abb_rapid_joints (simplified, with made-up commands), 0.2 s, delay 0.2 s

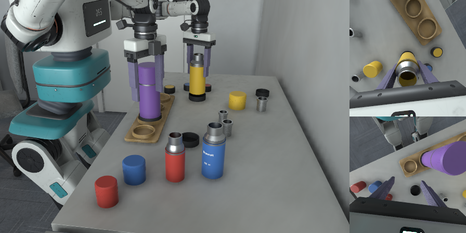R joints 127 33 -116 126 -67 70 112, 331 -119 168, 0 0 -100, 50 86 0, 92. L joints 81 55 -77 106 87 -97 -69, 449 268 120, 0 0 -100, -87 49 0, 67. Torso joints 305. Base. Camera 552 -970 501, -15 89 -43, 99 16 0
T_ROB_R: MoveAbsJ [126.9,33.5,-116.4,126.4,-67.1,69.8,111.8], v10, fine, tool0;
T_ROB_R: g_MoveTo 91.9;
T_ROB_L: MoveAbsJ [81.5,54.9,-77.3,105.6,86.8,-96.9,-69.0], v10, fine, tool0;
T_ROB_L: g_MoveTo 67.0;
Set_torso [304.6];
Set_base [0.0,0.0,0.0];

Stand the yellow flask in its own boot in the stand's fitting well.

T_ROB_L: MoveAbsJ [79.6,54.9,-78.1,105.5,85.1,-94.9,-69.3], v60, fine, tool0;
T_ROB_L: g_MoveTo 56.9;
Set_base [-0.1,0.0,0.0];
